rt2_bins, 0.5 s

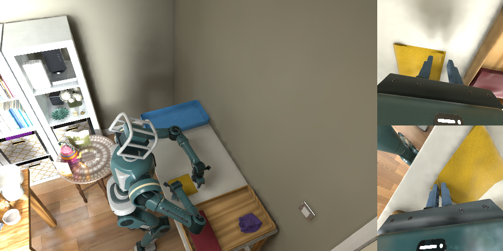R 273 -119 783, 11 17 -98, 57 80 21, 8. L 423 -109 841, 0 0 -100, 2 -100 0, 36. Base. Camera -37 -936 2451, 27 62 -73, 93 -36 4

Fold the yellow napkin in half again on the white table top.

0 130 131 128 128 128 128 234 128 128 128 128 128 128 172 128 128 128
